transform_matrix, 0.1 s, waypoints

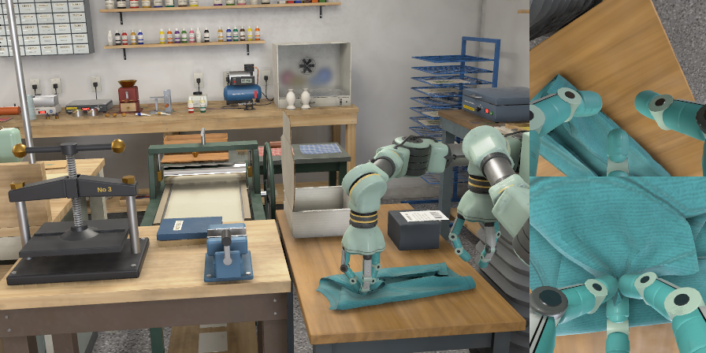R 569 97 26, 0 0 -100, -87 49 0, 2, tips 0 -8 147, 8 4 148, -8 4 148. L 338 167 114, 0 0 -100, 0 100 0, 29, tips 0 24 145, 19 -11 145, -19 -11 145. Base. Camera 853 1266 622, -6 -96 -27, -100 7 -3
right matrix: -0.494 -0.869 0.002 0.569 -0.869 0.494 0.004 0.097 -0.005 0.000 -1.000 0.026; gripper: 0.002; thumb: 0.000 -0.008 0.147; index: 0.008 0.004 0.148; middle: -0.008 0.004 0.148
left matrix: -1.000 -0.001 0.001 0.338 -0.001 1.000 0.001 0.167 -0.001 0.001 -1.000 0.114; gripper: 0.029; thumb: 0.000 0.024 0.145; index: 0.019 -0.011 0.145; middle: -0.019 -0.011 0.145
base: 0.000 0.000 0.000

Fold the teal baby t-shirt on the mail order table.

right matrix: -0.495 -0.869 0.003 0.569 -0.869 0.495 0.007 0.100 -0.008 0.001 -1.000 0.027; gripper: 0.017; thumb: 0.000 -0.019 0.146; index: 0.016 0.009 0.146; middle: -0.016 0.009 0.146
left matrix: -1.000 -0.001 0.006 0.338 -0.001 1.000 0.006 0.167 -0.006 0.006 -1.000 0.114; gripper: 0.020; thumb: 0.000 0.021 0.145; index: 0.017 -0.010 0.144; middle: -0.016 -0.009 0.144
